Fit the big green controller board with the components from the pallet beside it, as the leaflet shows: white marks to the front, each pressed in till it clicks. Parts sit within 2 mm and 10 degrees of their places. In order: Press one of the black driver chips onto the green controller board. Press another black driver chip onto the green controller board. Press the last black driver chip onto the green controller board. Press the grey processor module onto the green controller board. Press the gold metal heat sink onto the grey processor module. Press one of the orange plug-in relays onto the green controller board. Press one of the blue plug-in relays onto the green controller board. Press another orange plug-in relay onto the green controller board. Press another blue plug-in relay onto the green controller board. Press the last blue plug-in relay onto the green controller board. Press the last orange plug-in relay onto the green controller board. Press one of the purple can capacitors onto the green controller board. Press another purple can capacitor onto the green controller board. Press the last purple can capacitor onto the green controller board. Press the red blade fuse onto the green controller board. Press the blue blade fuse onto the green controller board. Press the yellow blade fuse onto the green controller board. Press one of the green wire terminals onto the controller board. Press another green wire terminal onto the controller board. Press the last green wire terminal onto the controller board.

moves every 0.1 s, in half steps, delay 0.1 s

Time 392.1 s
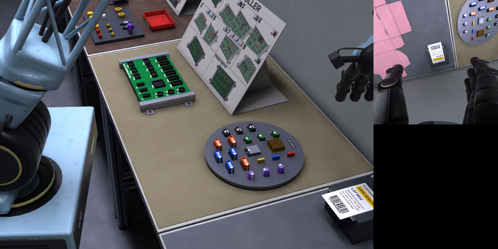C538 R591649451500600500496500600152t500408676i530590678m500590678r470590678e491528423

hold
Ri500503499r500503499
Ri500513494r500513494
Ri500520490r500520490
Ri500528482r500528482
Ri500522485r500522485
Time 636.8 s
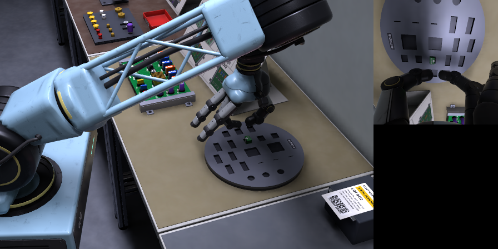C538 R541711523499600500404499471010t500482657i530625657m500516660r470624657e538578426

R505516494
R503510497
R501504498500500500500
hold
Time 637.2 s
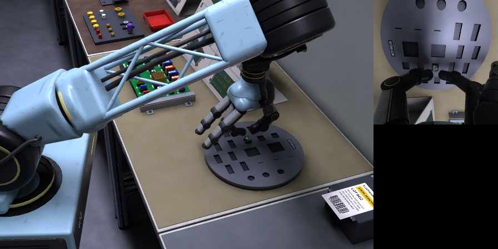C538 R543715521499600500404499471010t500482657i530625657m500516660r470624657e539580426

hold
hold
R500508500
R501516498
R501518498e507516501
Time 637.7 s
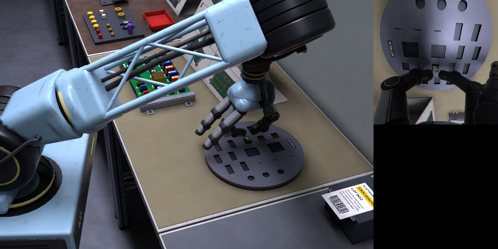C538 R543716521499600500404499471010t500482657i530625657m500516660r470624657e539580426

R500512500500498500500
R500510500
R500508500500500500500
hold
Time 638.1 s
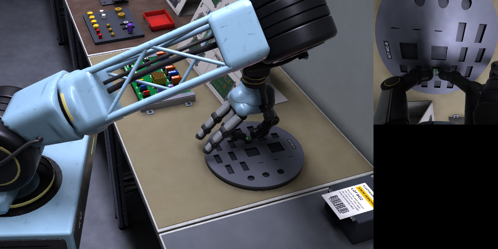C538 R543719521499600500405499470010t500482657i530625657m500516660r470624657e540583426

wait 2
Rt500503501m500497500
Rt500501500i500499501m500497499
Rt500504498i500495505m500492496r500496504
Rt500501499i500500501m500498499r500500501
Rt500503498i500497503m500496498r500497503
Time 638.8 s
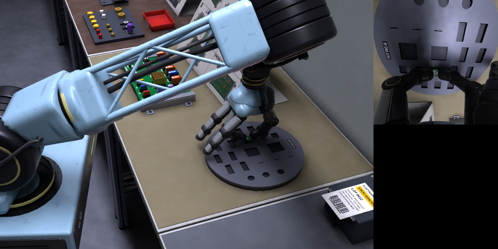C538 R543719521499600500405499470007t500483658i530624658m500514660r470624657e540583426

Ri500497502m500495498r500496503
R500496500t500504498i500495504r500495504
R498490499i500495504m500494497r500496503
R498480499t500505498i500492506m500493497r500498501
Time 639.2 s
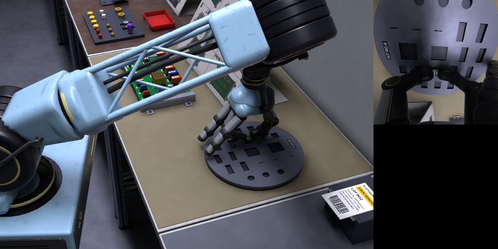C538 R543719521499600500405499470007t500483658i530619662m500514660r470616664e540583426

R500472500t500506497i500492506m500492496r500499501
R500470500i500492506m500491496r500499500
R500472500t500507496i500492505m500490495r500499500
R500478500r500498501
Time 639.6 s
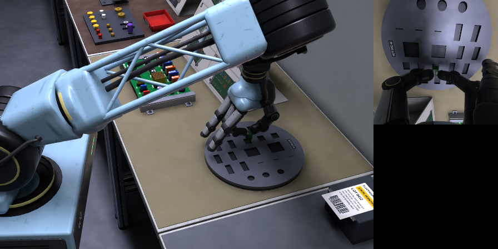C538 R543714521499600500405499470007t500484658i530611668m500514660r470611668e539580425

R500486500t500506497m500491496r500493504
Ri500495503r500492505
R500498500i500494503r500492505
Rt500505497m500492496r500494503
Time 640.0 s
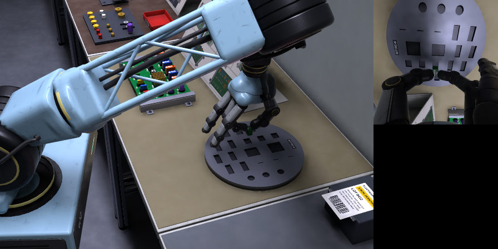C538 R543711521499600500405499470007t500484658i530605672m500514660r470605671e538578424

Ri500496502
Ri500496502m500493496
R495490506r500497501
R487474515m500493497r500496502e496492505
